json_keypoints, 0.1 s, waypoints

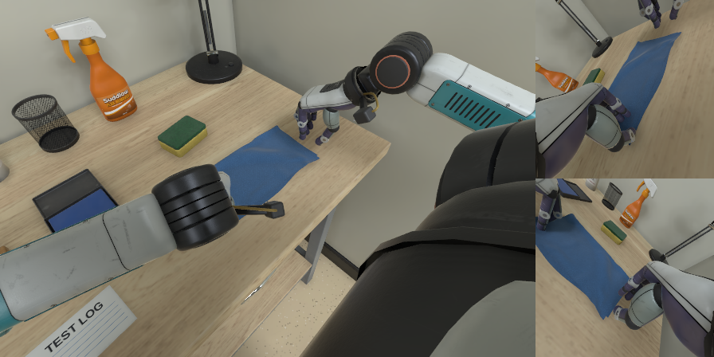R 333 -438 53, 4 1 -100, 98 19 4, 20, tips 15 30 122, 21 65 123, 4 65 123, -12 65 119, -28 68 107. L 336 -194 16, 0 0 -100, -82 58 0, 20, tips 15 -30 122, 21 -65 123, 4 -65 122, -13 -66 120, -28 -68 107. Camera 92 -55 457, 44 -45 -78, -72 -69 0
{"right": {"points": [327.8, -439.0, 172.9, 313.1, -441.5, 52.2, 352.2, -433.9, 53.8], "thumb": [15.0, 30.2, 122.0], "index": [21.3, 64.7, 123.1], "middle": [4.0, 65.3, 122.8], "ring": [-12.5, 65.3, 119.3], "little": [-28.0, 67.6, 107.3]}, "left": {"points": [336.4, -194.6, 135.7, 319.6, -182.9, 15.8, 352.2, -206.0, 15.6], "thumb": [14.7, -29.7, 121.6], "index": [20.7, -64.7, 123.1], "middle": [3.6, -64.8, 122.4], "ring": [-12.8, -65.5, 119.5], "little": [-27.7, -68.0, 107.4]}}

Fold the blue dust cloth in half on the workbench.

{"right": {"points": [335.7, -435.7, 182.8, 313.3, -441.5, 61.9, 366.1, -428.3, 63.8], "thumb": [15.0, 22.1, 122.0], "index": [21.3, 74.0, 123.1], "middle": [4.0, 73.6, 122.8], "ring": [-12.5, 73.5, 119.3], "little": [-27.8, 75.8, 107.3]}, "left": {"points": [337.0, -192.7, 148.5, 312.7, -175.5, 28.6, 361.4, -209.2, 28.5], "thumb": [15.7, -17.5, 122.7], "index": [20.7, -74.2, 123.1], "middle": [3.6, -74.2, 122.6], "ring": [-12.8, -75.0, 119.6], "little": [-26.7, -74.3, 107.4]}}
